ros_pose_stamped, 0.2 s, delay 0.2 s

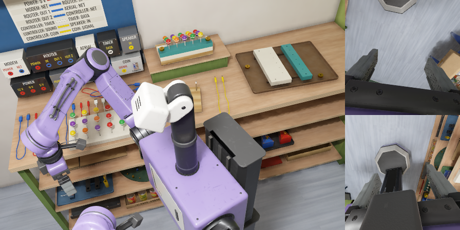R 371 -205 313, 0 0 -100, 0 -100 0, 94. L 336 127 329, 0 0 -100, 0 100 0, 94. Base. Camera 286 477 1159, -28 -63 -73, -86 49 -9
right_pose: {position: {x: 0.3709, y: -0.2054, z: 0.3128}, orientation: {x: -1.000, y: -0.001, z: 0.000, w: 0.000}}
right_gripper: {position: 0.0940}
left_pose: {position: {x: 0.3357, y: 0.1269, z: 0.3291}, orientation: {x: 0.000, y: 1.000, z: -0.001, w: 0.000}}
left_gripper: {position: 0.0940}
base: {forward: 0.0000, left: 0.0000, turn_left: 0.000}

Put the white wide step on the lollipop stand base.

right_pose: {position: {x: 0.3712, y: -0.2064, z: 0.3127}, orientation: {x: -1.000, y: -0.001, z: -0.001, w: 0.001}}
left_pose: {position: {x: 0.3358, y: 0.1260, z: 0.3289}, orientation: {x: 0.000, y: 1.000, z: 0.000, w: 0.000}}
base: {forward: -0.0102, left: -0.0004, turn_left: 0.089}
